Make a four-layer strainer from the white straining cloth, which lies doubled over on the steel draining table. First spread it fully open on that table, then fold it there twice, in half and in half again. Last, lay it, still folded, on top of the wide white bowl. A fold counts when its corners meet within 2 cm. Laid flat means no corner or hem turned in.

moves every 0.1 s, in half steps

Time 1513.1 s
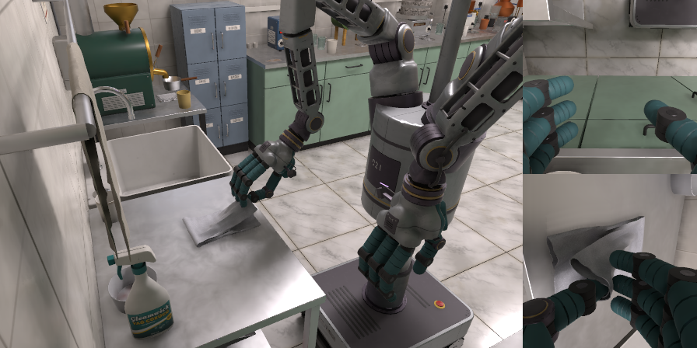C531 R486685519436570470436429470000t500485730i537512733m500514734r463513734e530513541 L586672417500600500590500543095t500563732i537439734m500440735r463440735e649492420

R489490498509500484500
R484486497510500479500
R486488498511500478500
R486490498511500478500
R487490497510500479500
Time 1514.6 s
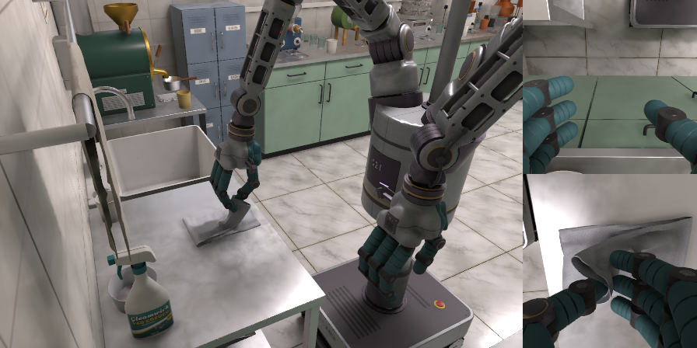C531 R476685515488599494410486458000t500485730i537512733m500514734r463513734e538501544 L586672417500600500590500543095t500563732i537439734m500440735r463440735e649492420

R493502499506500490500
hold
R502498504499500502500
hold
hold
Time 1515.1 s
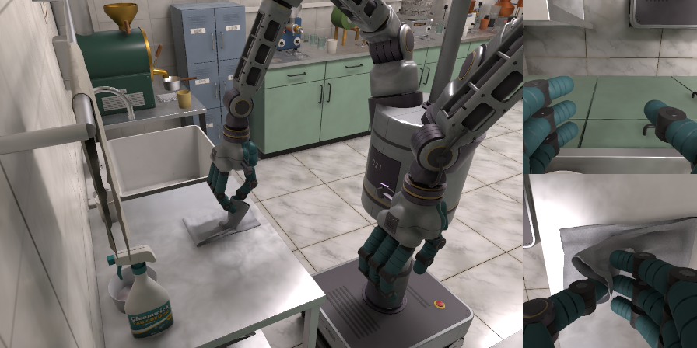C531 R476685515491599496410490458000t500485730i537512733m500514734r463513734e537503543 L586672417500600500590500543095t500563732i537439734m500440735r463440735e649492420

hold
hold
R493480499499500502500
R484462494498500506500
R478454489496500507500
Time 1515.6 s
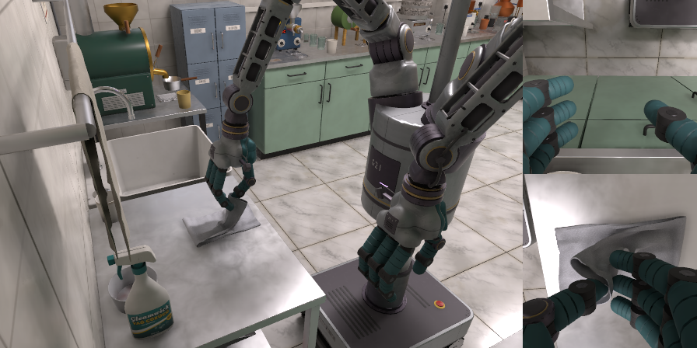C531 R473681514488599494410487458000t500485730i537512733m500514734r463513734e538501543 L586672417500600500590500543095t500563732i537439734m500440735r463440735e649492420

R478458489496500507500
R475466492496500507500
R474472491496500507500
R474480491496500507500
R475488489498500506500
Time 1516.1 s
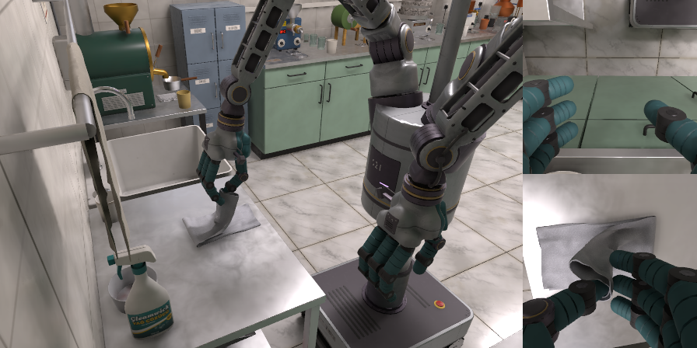C531 R466674510482598491411480458000t500485730i537512733m500514734r463513734e541497545 L586672417500600500590500543095t500563732i537439734m500440735r463440735e649492420

R475494489498500506500
R471496488496500507500
R471496488496500507500
R472498489496500507500
R469498489496500507500
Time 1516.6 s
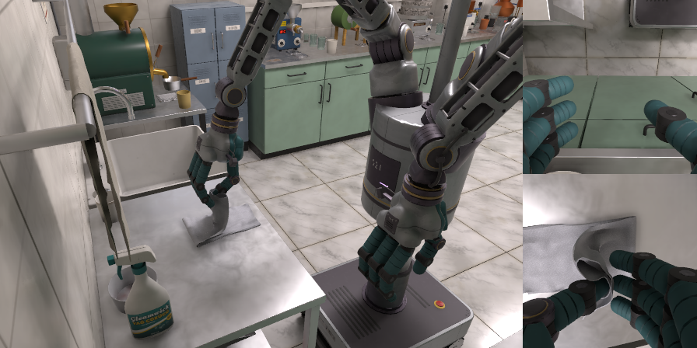C531 R458674507477597489413474459000t500485730i537512733m500514734r463513734e539499544 L586672417500600500590500543095t500563732i537439734m500440735r463440735e649492420

R469498489496500507500
R468496488496500507500
R469496487496500507500
R481496491
hold
